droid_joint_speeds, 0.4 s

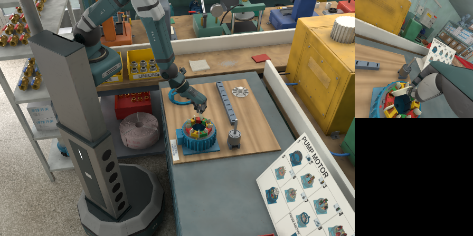R joints 76 41 126 -27 12, 198 -474 186, 14 -3 -99, 7 -100 4, 0, tips 15 40 124, 16 55 125, 7 45 63. Torso joints 859. Base. Camera -682 -1039 1113, 58 45 -68, 59 -81 -4

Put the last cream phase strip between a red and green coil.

[-0.01, 0.03, -0.01, -0.03, -0.01, 1.00, 0.000, 0.000, 0.000, 0.000, 0.000, 0.000, 0.000, 0.000, 0.000, 0.000, 0.000, 0.000, 0.000]
